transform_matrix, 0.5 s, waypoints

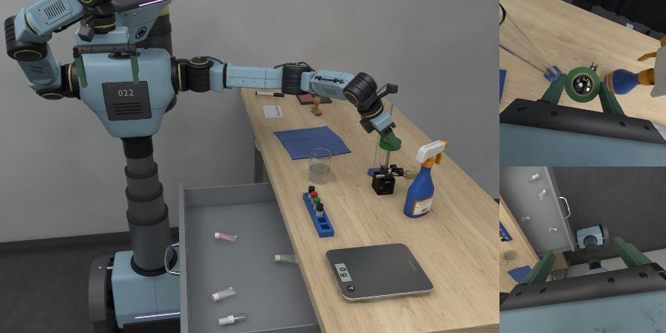R 422 11 572, 0 0 -100, 0 -100 0, 110. L 378 776 331, -5 57 -82, 99 10 0, 61. Camera 1503 195 951, -85 12 -51, 14 99 0
right matrix: 1.000 0.000 0.000 0.422 0.000 -1.000 0.000 0.011 0.000 0.000 -1.000 0.572; gripper: 0.110
left matrix: -0.085 0.995 -0.054 0.378 0.814 0.101 0.571 0.776 0.574 0.004 -0.819 0.331; gripper: 0.061

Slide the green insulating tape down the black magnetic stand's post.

left matrix: -0.085 0.995 -0.054 0.377 0.815 0.100 0.571 0.777 0.574 0.004 -0.819 0.319; gripper: 0.051
